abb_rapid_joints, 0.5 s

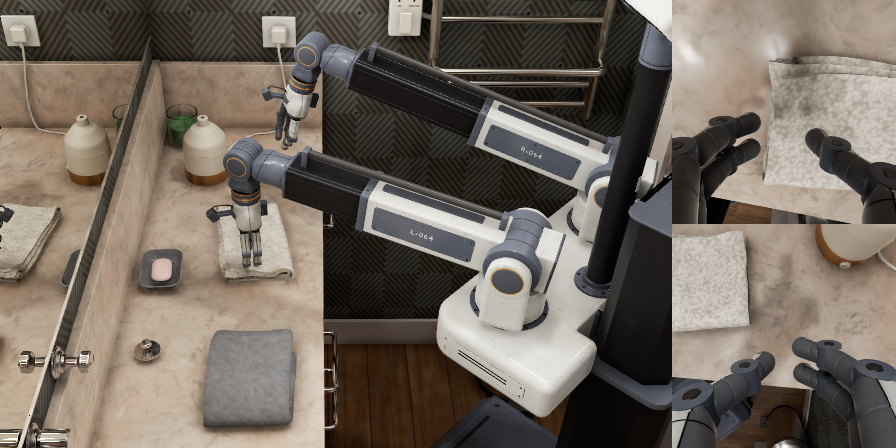R joints -23 102 263 3 -87 57, 720 127 173, 22 15 -96, 82 -57 10, 13, tips 0 -16 146, 12 14 147, -12 15 146. L joints 22 95 138 0 -95 125, 567 379 72, 0 1 -100, 83 -55 -1, 34, tips 0 25 145, 12 -26 146, -12 -26 146. Torso joints 615. Camera -540 1280 1308, 53 -56 -63, -72 -70 1
T_ROB_R: MoveAbsJ [-22.7,102.2,262.7,3.3,-86.9,56.9], vmax, fine, tool0;
T_ROB_R: g_MoveTo 13.1;
T_ROB_R: Set_thumb [0.0,-15.7,145.8];
T_ROB_R: Set_index [11.5,14.4,146.5];
T_ROB_R: Set_middle [-11.5,14.7,146.5];
T_ROB_L: MoveAbsJ [21.8,95.4,138.2,-0.5,-95.3,124.6], vmax, fine, tool0;
T_ROB_L: g_MoveTo 34.4;
T_ROB_L: Set_thumb [0.0,25.5,145.2];
T_ROB_L: Set_index [11.5,-26.0,146.2];
T_ROB_L: Set_middle [-11.5,-26.2,146.2];
Set_torso [615.2];

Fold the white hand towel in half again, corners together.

T_ROB_R: g_MoveTo 13.5;
T_ROB_R: Set_thumb [0.0,-15.4,145.6];
T_ROB_R: Set_index [11.5,14.9,146.5];
T_ROB_R: Set_middle [-11.5,14.4,147.1];
T_ROB_L: MoveAbsJ [18.9,91.3,130.1,-1.0,-91.6,124.5], vmax, fine, tool0;
T_ROB_L: g_MoveTo 30.5;
T_ROB_L: Set_thumb [0.0,24.6,145.3];
T_ROB_L: Set_index [11.5,-23.1,146.3];
T_ROB_L: Set_middle [-11.5,-23.3,146.3];
